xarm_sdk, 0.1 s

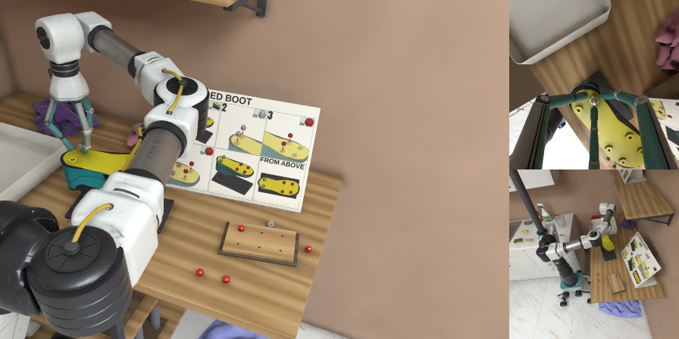R 538 177 184, 0 0 -100, 51 -86 0, 28, tips 0 -20 199, 17 10 199, -18 10 199. Camera -238 -471 840, 78 19 -60, 29 -95 8
arm.set_servo_cartesian([538.2, 177.0, 184.3, 179.9, 0.1, 30.5])
arm.set_gripper_position(136)
arm.move_thumb(0.0, -20.4, 199.4)
arm.move_index(17.5, 10.5, 199.0)
arm.move_middle(-17.6, 10.3, 199.5)

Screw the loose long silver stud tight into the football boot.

arm.set_servo_cartesian([537.9, 177.5, 184.4, 180.0, 0.0, 70.5])
arm.set_gripper_position(135)
arm.move_thumb(0.0, -19.9, 199.4)
arm.move_index(17.6, 10.6, 199.0)
arm.move_middle(-17.2, 10.0, 199.4)
